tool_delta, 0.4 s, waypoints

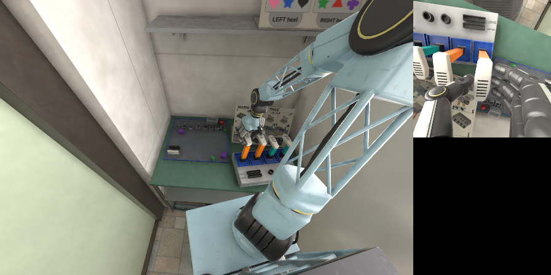R 242 671 560, -3 100 0, -98 -3 -18, 32, tips 0 -28 176, 30 33 178, 0 27 179, -30 33 178. Base. Camera 952, 0 77 64, 100 0 0

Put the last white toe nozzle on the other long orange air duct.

R500499512500500500482t500508498i500500500m500489497r500500500 B500500500
